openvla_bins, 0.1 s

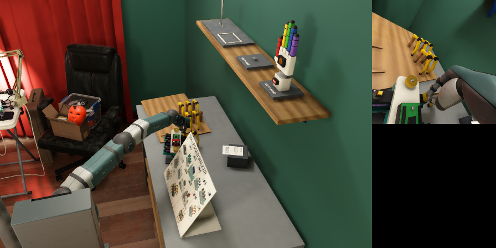R -6 47 1907, 6 75 66, 58 -56 59, 0, tips 14 41 121, 20 49 124, 6 45 63. Base. Camera 1258, 0 -81 -58

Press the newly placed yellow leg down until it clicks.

128 124 126 128 128 128 0 128 128 128 128 127 128 128 128 128 128 128 128
